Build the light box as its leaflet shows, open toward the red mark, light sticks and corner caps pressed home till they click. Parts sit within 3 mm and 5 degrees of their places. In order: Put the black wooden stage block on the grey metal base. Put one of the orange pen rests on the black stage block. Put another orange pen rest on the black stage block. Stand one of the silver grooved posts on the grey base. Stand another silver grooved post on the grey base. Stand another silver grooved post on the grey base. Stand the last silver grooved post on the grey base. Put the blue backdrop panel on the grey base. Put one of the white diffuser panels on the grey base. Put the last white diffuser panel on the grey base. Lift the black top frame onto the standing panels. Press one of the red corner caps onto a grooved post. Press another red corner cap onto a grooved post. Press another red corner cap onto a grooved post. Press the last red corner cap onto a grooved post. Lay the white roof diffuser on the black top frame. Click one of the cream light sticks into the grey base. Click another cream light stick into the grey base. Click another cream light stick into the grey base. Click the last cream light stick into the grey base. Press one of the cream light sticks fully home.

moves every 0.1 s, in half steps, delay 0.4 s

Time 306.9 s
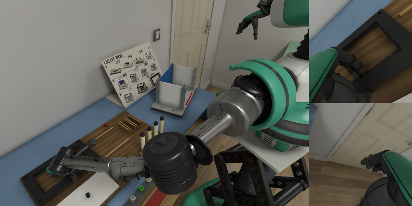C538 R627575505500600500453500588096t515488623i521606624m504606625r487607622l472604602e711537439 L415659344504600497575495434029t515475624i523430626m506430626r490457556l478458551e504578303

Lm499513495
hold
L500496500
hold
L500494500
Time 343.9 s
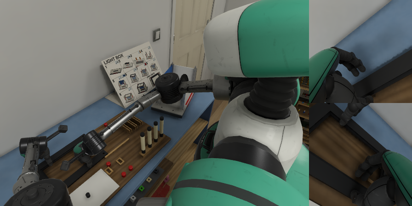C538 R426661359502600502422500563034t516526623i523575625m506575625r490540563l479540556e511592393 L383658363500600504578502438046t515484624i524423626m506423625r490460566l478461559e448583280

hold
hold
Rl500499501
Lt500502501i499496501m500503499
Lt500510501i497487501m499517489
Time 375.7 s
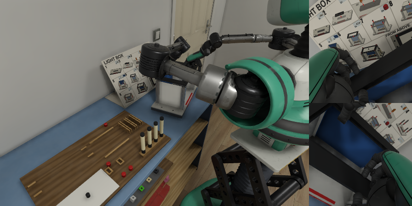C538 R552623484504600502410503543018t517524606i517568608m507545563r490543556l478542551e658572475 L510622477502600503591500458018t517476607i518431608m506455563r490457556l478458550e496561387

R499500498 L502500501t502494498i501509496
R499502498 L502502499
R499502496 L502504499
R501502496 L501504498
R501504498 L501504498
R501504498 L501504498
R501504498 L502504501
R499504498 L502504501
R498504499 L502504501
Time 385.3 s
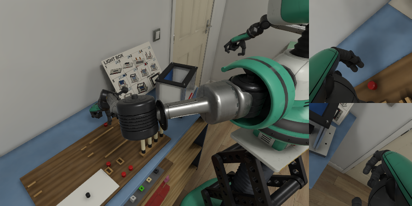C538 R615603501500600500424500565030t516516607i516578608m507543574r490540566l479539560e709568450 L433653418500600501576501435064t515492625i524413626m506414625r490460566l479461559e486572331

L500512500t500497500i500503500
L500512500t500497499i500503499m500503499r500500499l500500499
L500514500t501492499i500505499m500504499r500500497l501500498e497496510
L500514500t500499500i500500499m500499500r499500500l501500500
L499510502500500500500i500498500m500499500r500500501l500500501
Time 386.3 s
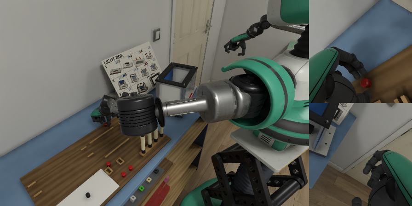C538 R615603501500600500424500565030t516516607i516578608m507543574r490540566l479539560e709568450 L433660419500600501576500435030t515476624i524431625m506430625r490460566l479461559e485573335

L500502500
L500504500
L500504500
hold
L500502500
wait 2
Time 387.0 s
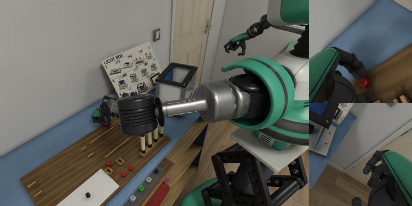C538 R615603501500600500424500565030t516516607i516578608m507543574r490540566l479539560e709568450 L433661419500600501576500435032t515477624i524430625m506430625r490460566l479461560e485573335

hold
Lt500494500i500504500m500504500
hold
Lt500495500i500504500m500504500
Lt500495500i500504500m500504500
Lt500496500i500504500m500504500
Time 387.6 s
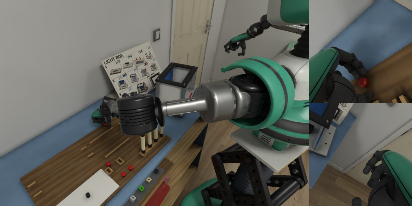C538 R615603501500600500424500565030t516516607i516578608m507543574r490540566l479539560e709568450 L433662419500600501576500435031t515476624i524430625m506430625r490460566l479461560e485574336

Lt500496500i500504500m500504500
Lt500496500i500504500m500504500
Lt500495500i500504500m500504500
Lt500500499i500502500m500504500
Lt500493498i499502499m500502499r500500499l500500499
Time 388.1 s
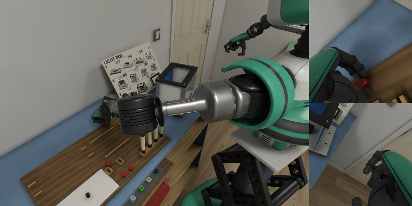C538 R615603501500600500424500565030t516516607i516578608m507543574r490540566l479539560e709568450 L433662419500600501576500435016t515468624i524437625m506437625r490460566l479461560e485574336

Lt501485495i499506498m500505497r500500497l500500497
Lt502478492i498508497m500507496l501500497
Lt502481493i499509497r500500497
Lm499509496r500500497l501499498
Li498510497r500500497l500500498
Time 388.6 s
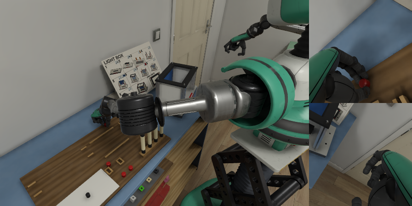C538 R615603501500600500424500565030t516516607i516578608m507543574r490540566l479539560e709568450 L433662419500600501576500435011t515466624i524440625m506440625r490460565l479461559e485574336

Lr500500497l500500498
Lr500500497l500500498
hold
L500498500r500499498l500499498
L500494500
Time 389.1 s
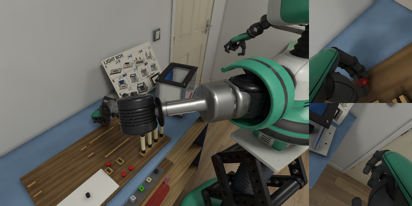C538 R615603501500600500424500565030t516516607i516578608m507543574r490540566l479539560e709568450 L433662419500600501576500435008t515464624i524440625m506441625r490460561l479461555e485574336

L500486500
L502480501r499499499l500499499
L504476501
L511468505500502500500
L519460514500504500500r500499499l500499499
L532452526498506499500
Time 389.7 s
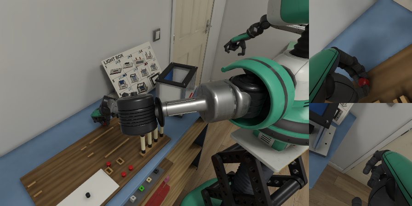C538 R615603501500600500424500565030t516516607i516578608m507543574r490540566l479539560e709568450 L433661419500600501576500435008t515464624i523440625m506441625r491459557l479460552e485573335

L544444535498508499500
L551438541500510500500
L552438544500512500500
L554438544500512500500
L556436545500512500500
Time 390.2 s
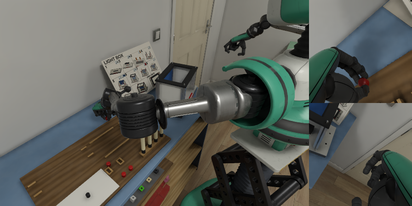C538 R615603500500600500424500565030t516516607i516578608m507543574r490540566l479539560e709568450 L437651422500600500575500433008t515464624i523440625m506441625r490458556l478458551e486572332

L556436543501510498500
L554436544501510498500e496480522
L552438544498512499500
L551436541500512500500
L551440540500510500500
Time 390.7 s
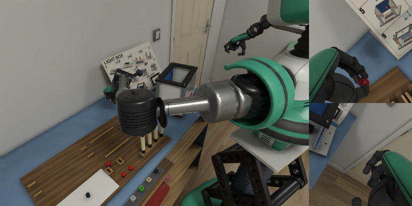C538 R615603501500600500424500565030t516516607i516578608m507543574r490540566l479539560e709568450 L451635433499600500567501426008t515464624i523440625m506441625r490458556l478458551e486569333

L551436540500510500500t501486495i499509497m500507497r500499500
L555444547500512500500t500489496i499507497m500505498e500476537
L559458556500512500500
L561474563499512498500
L559488569501514498500t502488496i499506498
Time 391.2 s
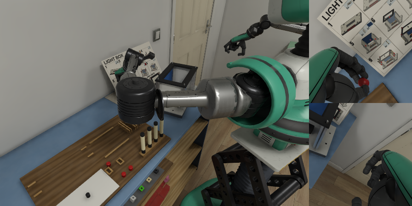C538 R615603501500600500424500565030t516516607i516578608m507543574r490540566l479539560e709567449 L465618444499600501560501420008t515464624i523440625m506441625r490458556l478458551e485564339

L556496572500514500500e508484567
L556498572500512500500
L558496573500512500500
L558496573502514501500t502487496m500506498
L559502571502514501500i498507498
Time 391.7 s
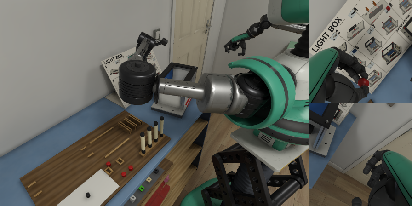C538 R615603501500600500424500565030t516516607i516578608m507543574r490540566l479539560e709568449 L481608460500600500550500414009t514464624i524441625m506441625r490457556l478458551e485560353

L558502573502512501500e528492570
L558502573502512501500t501485495i498508497m500507497
L558500573502514501500t502483494i499509496m500508496
R500500500 L558502573500514500500t502482494i499510497
L558500573500512500500
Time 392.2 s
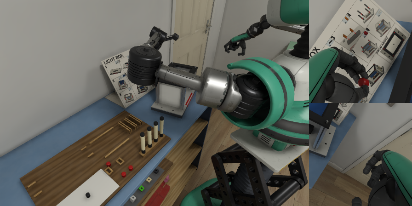C538 R615603501500600500424500565030t516516607i516578608m507543574r490540566l479539560e709568450 L496608479500600500539500408009t515464624i524440625m506441625r490457556l478458551e490557372

L558500573502512501500e552504567
L557500570502514501500
L554498565502512501500
L548504557502510501500
L536510541502508501500
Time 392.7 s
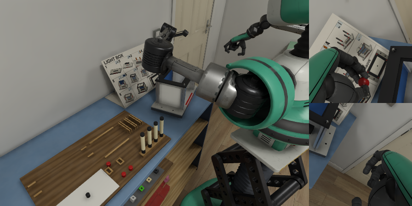C538 R614603501500600500424500565030t516516607i516578608m507543574r490540566l479539560e709568450 L512608499500600499528499404008t515464624i524441625m506441625r490457556l478458551e500558392

L519518522
L505520510
L499518502
L498514499
hold
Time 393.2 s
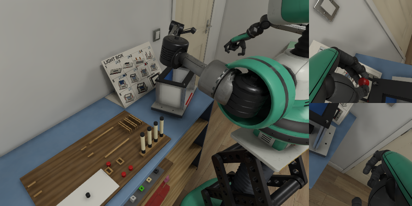C538 R615603501500600500424500565030t516516607i516578608m507543574r490540566l479539560e709568450 L526610515500600500517500402008t515464624i524441625m506441625r490457556l478458551e515561407

L500502500
hold
hold
L501498498
hold
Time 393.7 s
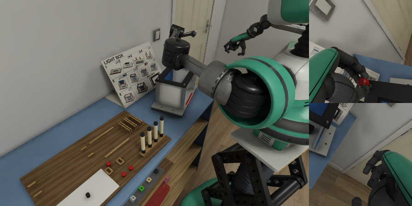C538 R614603501500600500424500565030t516516607i516578608m507543574r490540566l479539560e709568450 L526614516500600500517500401008t515464624i524441625m506441625r490457556l478458551e517563408

hold
L500500500
L500502500
L498504499
L498504499
L498506499
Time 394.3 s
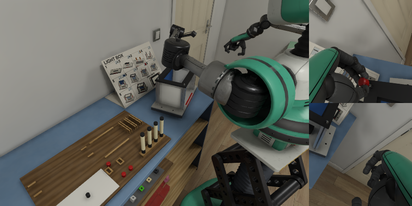C538 R615603501500600500424500565030t516516607i516578608m507543574r490540566l479539560e709568450 L527614516500600500517500401008t515464624i524441625m506441625r490457556l478458551e516563408

L499506498
L499506498t503483494i497510496
L499506498
L499506498
L499506498t501489496i499508497m500505498
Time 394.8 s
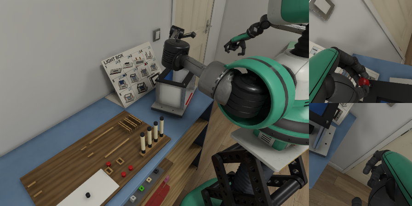C538 R615603501500600500424500565030t516516607i516578608m507543574r490540566l479539560e709568450 L526615516500600500517500401008t515464624i524441625m506441625r490457556l478458551e516564408

L499506498
Lt501487496m500506498
Lt502484495i498509497m500507497
L500506500t502483494i498510497m500508497
Li498510496
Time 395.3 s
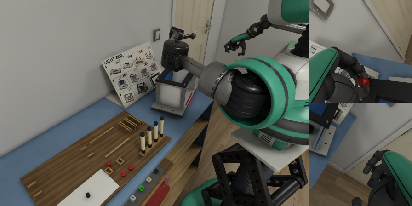C538 R615603501500600500424500565030t516516607i516578608m507543574r490540566l479539560e709568450 L526616516500600501517501401008t516464624i523441625m506441624r490457556l478458551e516564408

hold
Lm499508496
L501504498
L501502498
L501500498
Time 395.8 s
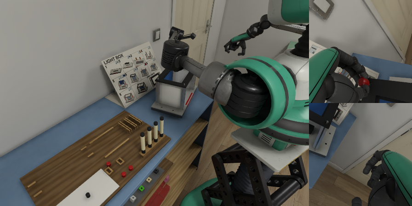C538 R615603501500600500424500565030t516516607i516578608m507543574r490540566l479539560e709568450 L526616516500600501517501402008t515464624i524441625m506441625r490457556l478458551e516565408

L501498498
L501496498t501486495i498508497m500506497
L501494498t501489497i499507498m500505498
L502494499e500490500
L505496497
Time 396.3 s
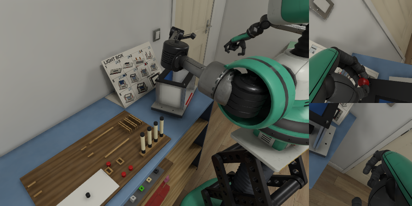C538 R615603501500600500424500565030t516516607i516578608m507543574r490540566l479539560e709568450 L526616515500600500517500402008t515464624i524441625m506441624r490457556l478458551e515564407

Lt501488496
hold
hold
L501500498
hold
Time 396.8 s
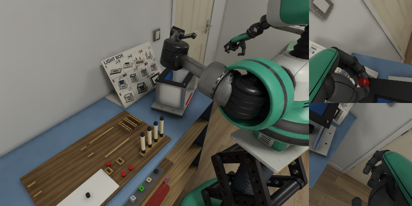C538 R615603501500600500424500565030t516516607i516578608m507543574r490540566l479539560e709568450 L527616515500600500517500401008t515464624i524441625m506441624r490457556l478458551e515563407

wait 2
L501500502
hold
L502502501
L500504500
L500506500
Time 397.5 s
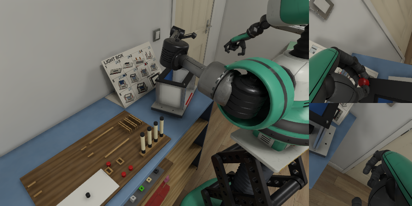C538 R615603501500600500424500565030t516516607i516578608m507543574r490540566l479539560e709568450 L527615515500600500517500401008t515464624i524441625m506441625r490457556l478458551e515563407

L500506500
L500504500
L500502500
L500502500
hold
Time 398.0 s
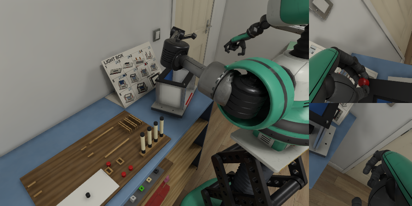C538 R615603501500600500424500565030t516516607i516578608m507543574r490540566l479539560e709568450 L527617515500600500517500401008t515464624i524441625m506441625r490457556l478458551e515563407

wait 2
L500500500
L500502500
L502504501
L502504499
L501504498
